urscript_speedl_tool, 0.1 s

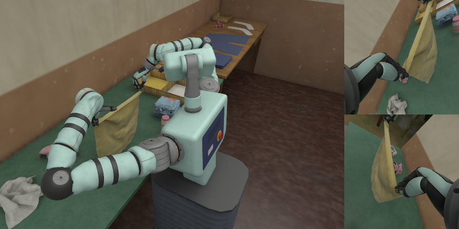R -148 650 1082, 0 100 0, -95 0 -30, 0, tips 10 37 104, 18 38 104, 4 42 106. L -301 650 796, -1 100 1, 42 1 -91, 0, tips 11 -47 100, 17 -34 102, 3 -40 105. Base. Camera 1016, 1 60 80, 100 -2 0

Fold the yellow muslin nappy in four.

speedl(in_tool([0.000, -0.002, -0.004, 0.00, 0.00, 0.00]), a=5) # right
rq_move(255) # right
set_thumb([0.000, 0.000, 0.000]) # right
set_index([0.000, 0.000, 0.000]) # right
set_middle([0.000, 0.000, 0.000]) # right
speedl(in_tool([-0.003, -0.001, -0.005, 0.00, 0.00, 0.00]), a=5) # left
rq_move(255) # left
set_thumb([0.000, 0.000, 0.000]) # left
set_index([0.000, 0.000, 0.000]) # left
set_middle([0.000, 0.000, 0.000]) # left
set_base([0.000, 0.000, 0.00])
